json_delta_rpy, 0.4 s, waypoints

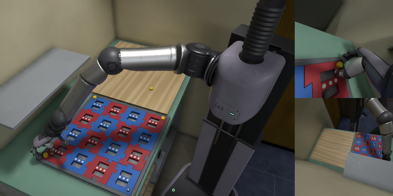R 537 -500 854, 6 -2 -100, 85 -53 6, 32, tips 13 17 105, 20 61 105, 5 61 105, -8 33 55. Base. Camera 662 146 1655, -55 -47 -69, -65 76 0

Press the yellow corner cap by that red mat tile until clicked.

{"arm": {"position": {"x": -2.7, "y": -0.2, "z": 14.9}, "rotation": {"roll": -2.2, "pitch": -7.0, "yaw": 0.2}, "thumb": {"thumb_x": 0.1, "thumb_y": -0.3, "thumb_z": 0.0}, "index": {"index_x": 0.0, "index_y": 0.1, "index_z": 0.0}, "middle": {"middle_x": -0.1, "middle_y": 0.5, "middle_z": -0.1}, "ring": {"ring_x": 0.0, "ring_y": 0.0, "ring_z": 0.1}}, "base": {"forward": 0.0, "left": 0.1, "turn_left": 0.0}}
